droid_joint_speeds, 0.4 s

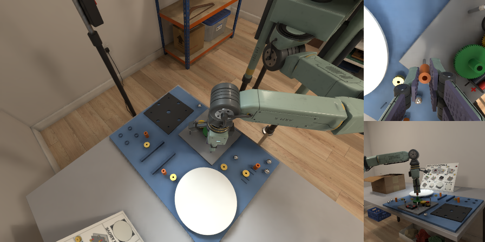R joints -62 104 80 114 73 93 -3, 662 25 103, 0 0 -100, -76 -64 0, 14. Torso joints 555. Base. Camera 894 138 666, -34 -40 -85, -71 70 -4

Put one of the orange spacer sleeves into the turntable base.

[0.00, -0.07, 0.12, 0.06, 0.12, -0.09, -0.03, 0.93, 0.000, 0.000, 0.000, 0.000]
